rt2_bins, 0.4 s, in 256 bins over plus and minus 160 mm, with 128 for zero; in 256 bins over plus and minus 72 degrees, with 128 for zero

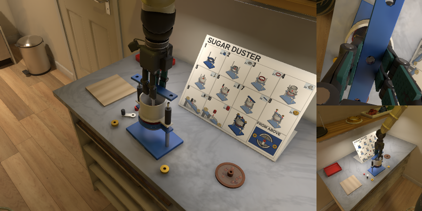R 531 -437 221, 3 7 -100, 92 -39 0, 28. Base. Camera -46 -654 680, 72 25 -65, 33 -94 0

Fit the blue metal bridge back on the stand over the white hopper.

0 128 128 121 128 128 128 210 128 128 128
